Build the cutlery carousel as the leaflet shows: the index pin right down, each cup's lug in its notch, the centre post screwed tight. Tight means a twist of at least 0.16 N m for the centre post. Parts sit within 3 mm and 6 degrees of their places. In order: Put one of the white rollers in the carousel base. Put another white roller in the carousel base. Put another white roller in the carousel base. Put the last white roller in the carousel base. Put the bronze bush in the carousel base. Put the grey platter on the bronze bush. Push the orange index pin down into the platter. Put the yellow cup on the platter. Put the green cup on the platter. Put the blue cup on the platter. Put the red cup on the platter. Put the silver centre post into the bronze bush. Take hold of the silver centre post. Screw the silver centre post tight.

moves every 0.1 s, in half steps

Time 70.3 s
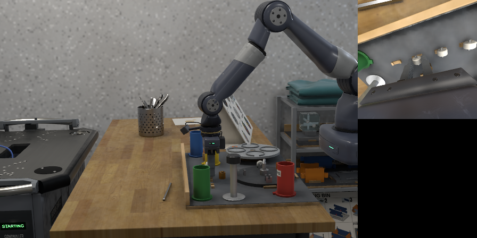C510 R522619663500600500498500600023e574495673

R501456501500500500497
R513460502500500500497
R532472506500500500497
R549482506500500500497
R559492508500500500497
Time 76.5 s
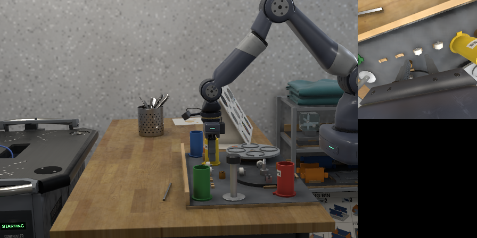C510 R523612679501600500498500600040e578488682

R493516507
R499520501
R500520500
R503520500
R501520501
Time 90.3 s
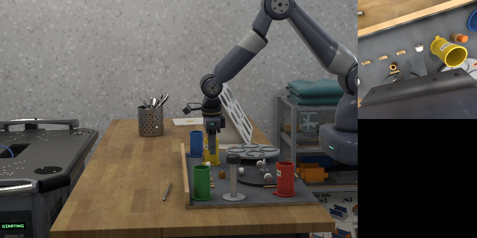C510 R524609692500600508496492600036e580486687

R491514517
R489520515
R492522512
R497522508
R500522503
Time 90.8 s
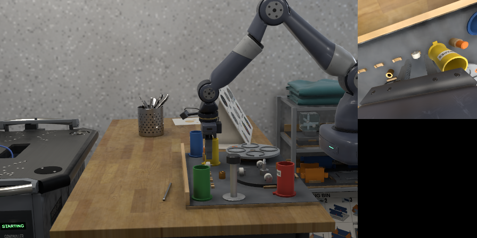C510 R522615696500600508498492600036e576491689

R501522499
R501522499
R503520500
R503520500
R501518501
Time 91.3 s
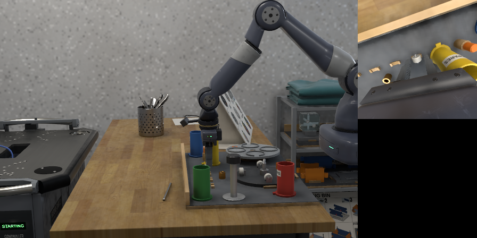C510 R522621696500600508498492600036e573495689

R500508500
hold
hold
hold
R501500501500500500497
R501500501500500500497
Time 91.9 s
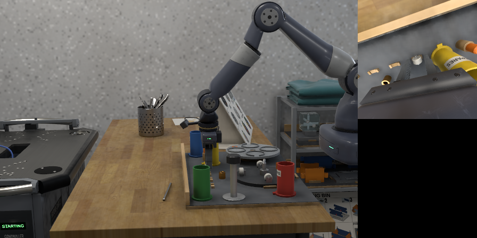C510 R522622696500600508498492600034e572495689

R503498500500500500497
R503498500500500500497
R501498501500500500497
R501498501500500500497
R503498500500500500497
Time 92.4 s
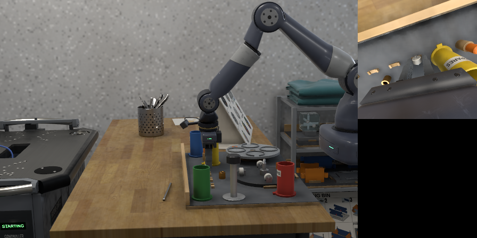C510 R522622696500600508498492600027e572495689

R501500499500500500497
R500500500500500500497
R501498501500500500497
hold
R501498501500500500497
R503500500500500500497
R503500500500500500497
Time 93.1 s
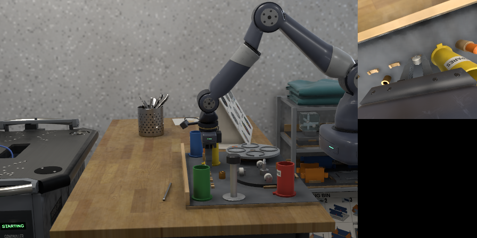C510 R522622696500600508498492600023e572496689

R501498499500500500497
R500498500500500500497
R501498501500500500497
R503492500500500500497
R501478499500500500497
R500464497499500501497
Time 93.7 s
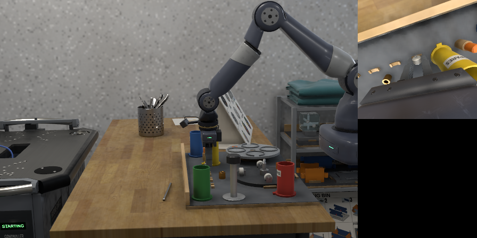C510 R522620695501600509498491600023e573494689

R501452499499500501497
R506446497500500500497
R510444493500500500497
R523454487
R542470481499500499497
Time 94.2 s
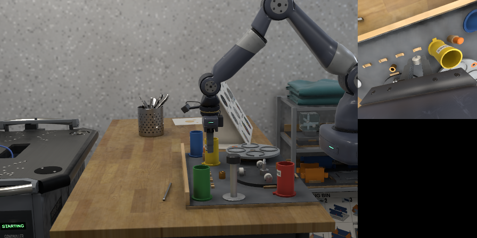C510 R524607693500600508498492600023e580485688

R562484473497500500500
R576494468497500500497
R583498467497500500497
R585500465497500500500
R584500464496500498500
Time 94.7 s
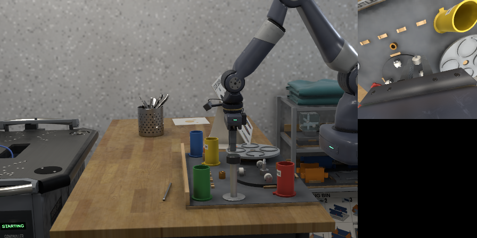C510 R544605685500600506498494600023e591476683

R585500463496500498500
R586498464496500498497
R588498465494500500500
R585498465
R585498465497500500500
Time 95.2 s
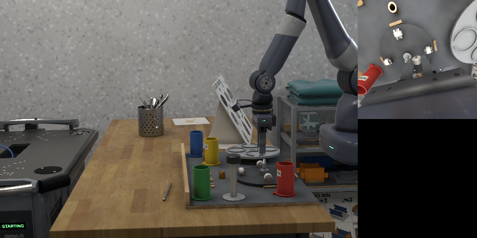C510 R567605674500600502498498600023e601469679

R579498468496500498500
R568498473
R552504480497500500500
R536514486497500500500
R523522492
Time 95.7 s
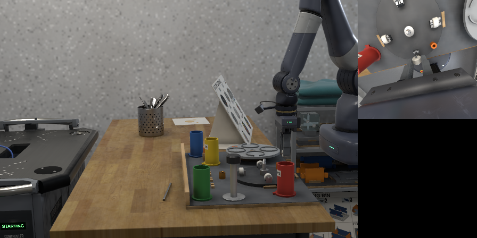C510 R584606667500600500498500600023e606467674

R509528498
R503528500500500500497
R500522500
R501518501
R501516501
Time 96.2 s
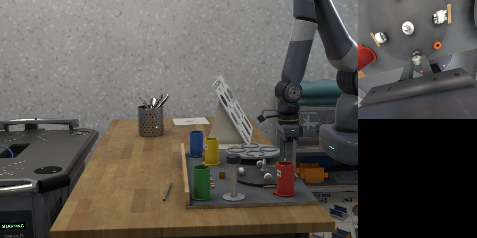C510 R585613667500600500498500600023e599471671

R501512501
hold
hold
hold
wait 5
R499504501
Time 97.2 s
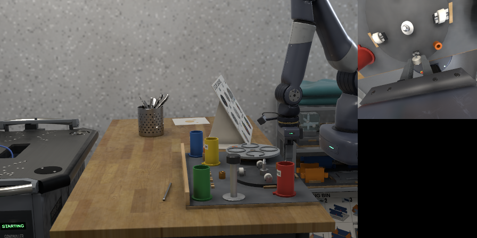C510 R585615667500600500498500600023e597473671

R499510501
R501512501
R501510501
R501512501
R500512500
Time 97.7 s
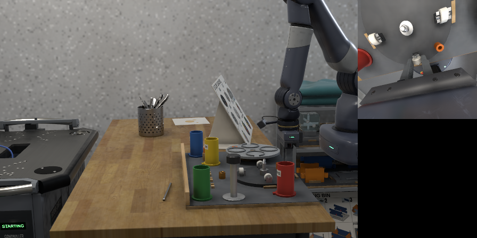C510 R585618667500600500498500600023e594475670

R500510500
R501510501
hold
hold
hold
R500502500500500500515
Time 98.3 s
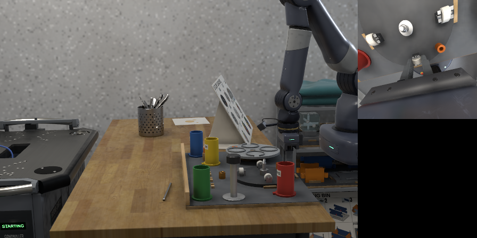C510 R585620667500600500498500600023e592477669

hold
hold
hold
hold
hold
R501484501
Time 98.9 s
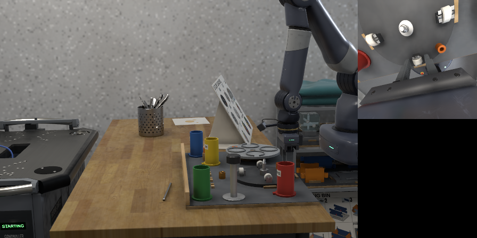C510 R585620667500600500498500600038e592477669

R501470501
R501458501
R499450501
R493450501
R483454502
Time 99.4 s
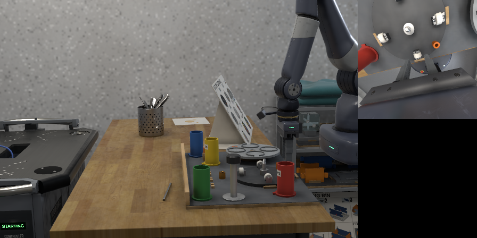C510 R584609667500600500498500600038e604468673

R459470503
R436486504
R422496504
R415498505
R412498505
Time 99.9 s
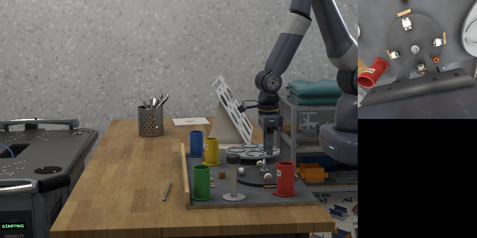C510 R567605668500600500498500600038e601469676

R414498503
R415500502
R414500503
R419500504
R429500503
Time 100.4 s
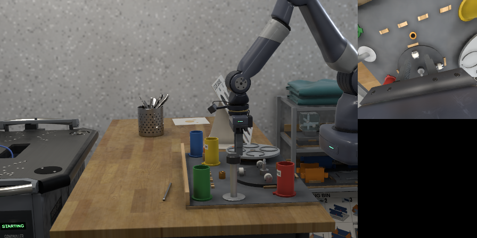C510 R543605668501600500498500600038e591476677

R442504502
R456512502
R474522502
R487530501
R496532501
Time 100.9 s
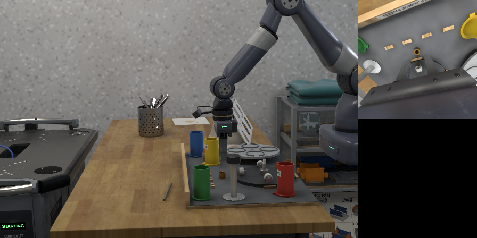C510 R532609669501600500498500600038e583483677

R500530500
R501528501
R503524500
R501520501
R501522501
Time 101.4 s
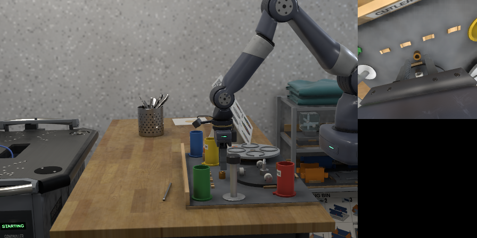C510 R532617669500600500498500600038e579488676

R500522500
R500520500
R501518501
R503516503
R501510501
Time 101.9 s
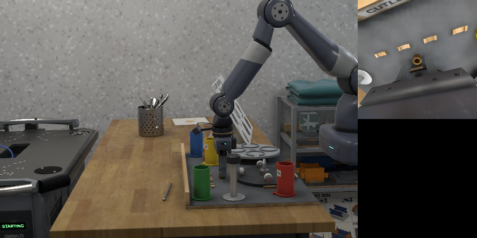C510 R532623669500600500498500600038e576492676

hold
hold
hold
R501498501500500500495
hold
R501500501500500500495
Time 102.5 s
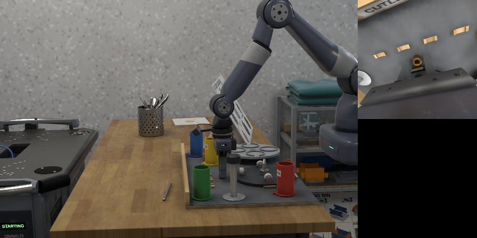C510 R532623669500600500498500600033e575492675

hold
R503498500500500500495
hold
R501498501500500500495
hold
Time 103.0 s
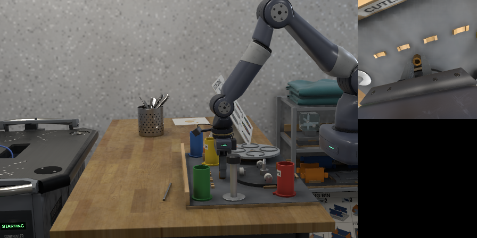C510 R532623669501600500498500600021e575492675

R501498501499500501495
hold
R501498501500500500500
hold
hold
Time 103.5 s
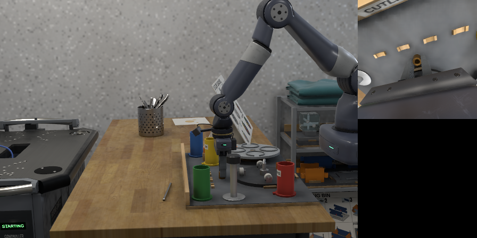C510 R532623669500600500498500600021e575492676

R501486499
R500470500
R501456501
R504446502
R506438500
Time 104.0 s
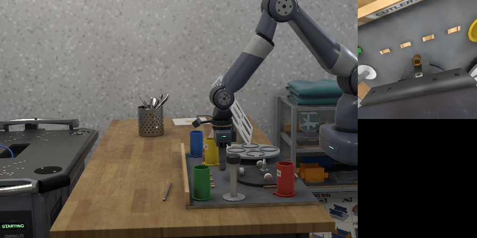C510 R532615669500600500498500600021e580486676

R510440499
R527454500
R545466499
R560482497
R565494497
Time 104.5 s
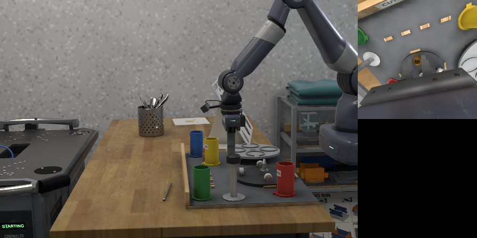C510 R541604668500600500498500600021e590477677

R568498497
R565498497
R564498498
R564498498
R558498498
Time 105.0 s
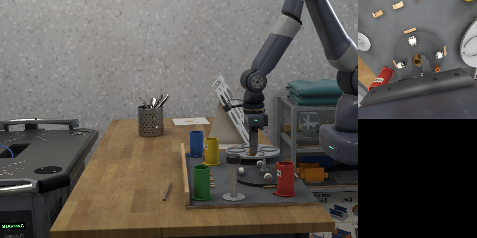C510 R559604667500600500498500600021e599471676

R545498499
R531504498
R520510501
R508514500
R503514500
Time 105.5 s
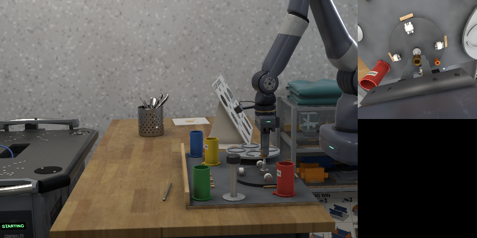C510 R566605667500600500498500600021e600470675

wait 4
R501500501
hold
hold
hold
R501506501
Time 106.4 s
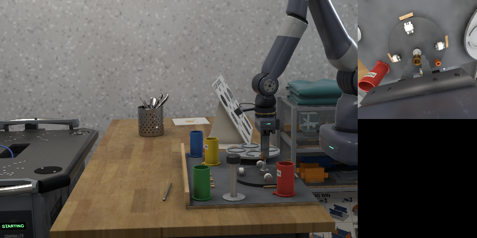C510 R566607667500600500498500600021e599471675

R501512501
R500512500
R500510500
R501510501
R501508501
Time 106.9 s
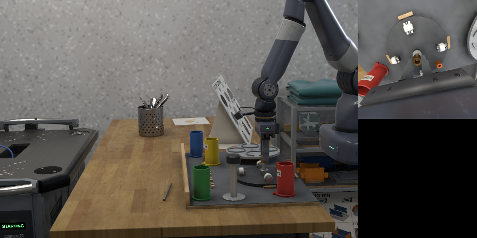C510 R566610667500600500498500600021e596473674

R501506501
R501508501
R501510501
R500512500
R500512500
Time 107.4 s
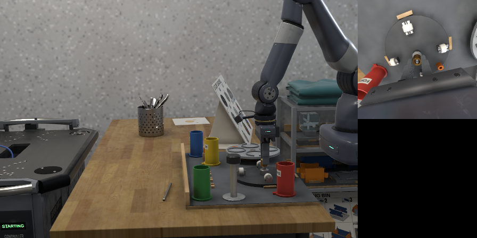C510 R566613667500600500498500600021e594474673

R501512501
R501512501
R501512501
hold
R503502500
hold
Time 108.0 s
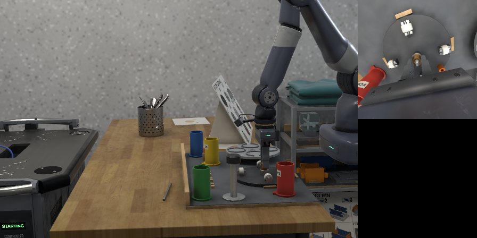C510 R566616667500600500498500600021e591477673

hold
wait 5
R501502501500500500519
hold
hold
hold
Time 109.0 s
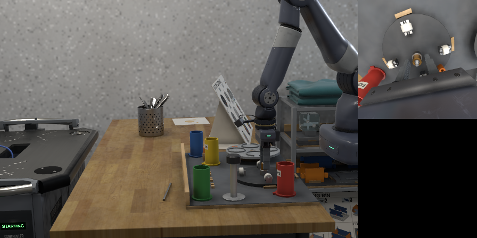C510 R567616667500600500498500600040e591477673

hold
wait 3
R501484501
R501470501
R503458500
R501456504500500500503
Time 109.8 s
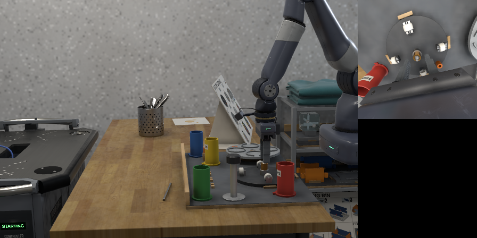C510 R567609667500600500498500600040e596473674

R501462518
R500474538500500500505
R498486559
R497496573500500500506
R498502583
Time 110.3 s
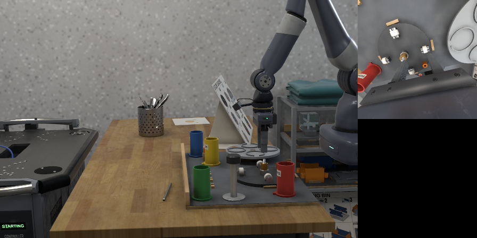C510 R566605681500600499498501600054e601469682

R499504591500500500505
R499504591
R499502588501500499506
R499502591
R499502591501500501506
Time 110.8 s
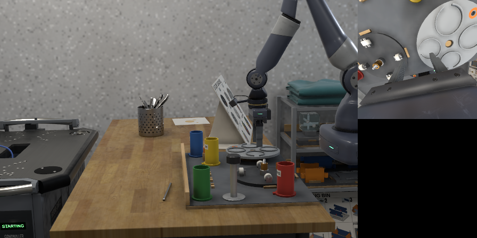C510 R566606705501600499498501600069e600470696

R498502589
R496502588503500500504
R497502576
R497502562
R500510544
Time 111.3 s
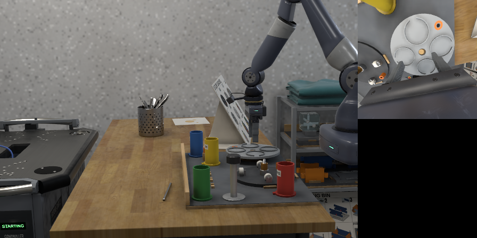C510 R565607726500600500498500600075e600472708

R500518530
R501526513500500500500
R501528504500500500504
R501522501
R500516500
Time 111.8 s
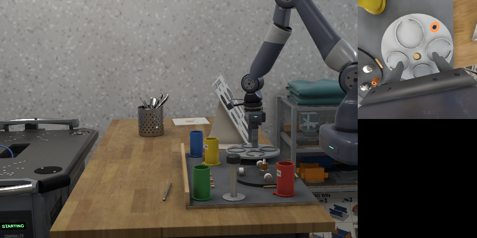C510 R565613728500600500498500600079e596477713

R501514499500500500497
R501512499
R500512500
R500512500
hold
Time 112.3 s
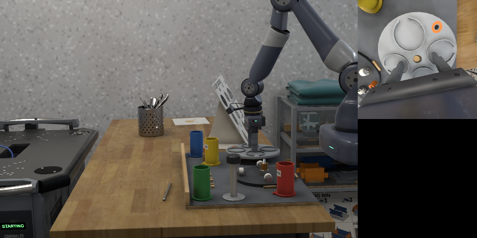C510 R565617728501600500498501600076e593479714

hold
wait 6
R501502499
R501504499
hold
hold
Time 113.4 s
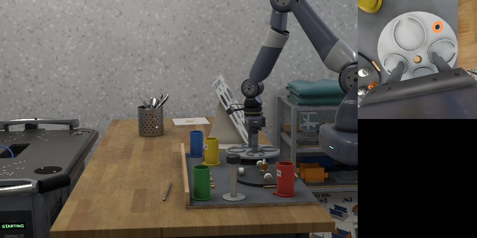C510 R565617728500600500498500600076e593480714

hold
hold
hold
R501502499
hold
hold
R501500499500500500492
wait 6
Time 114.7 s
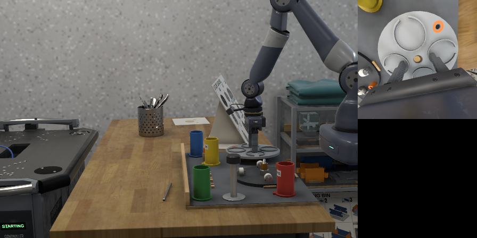C510 R565617728500600500498500600068e592480714

R501502501500500500492
hold
R500502500500502500492
hold
R501502499500500500500
hold
R501502499500500500492
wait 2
R501498499
R501494499
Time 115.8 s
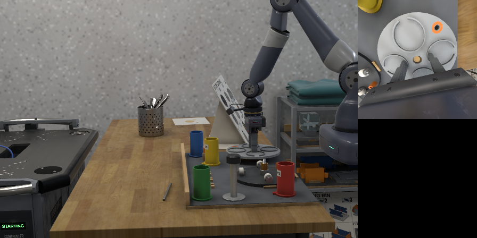C510 R565617728500600500498500600058e593480714

R500490500
R501488501
hold
R500496500
R500496500
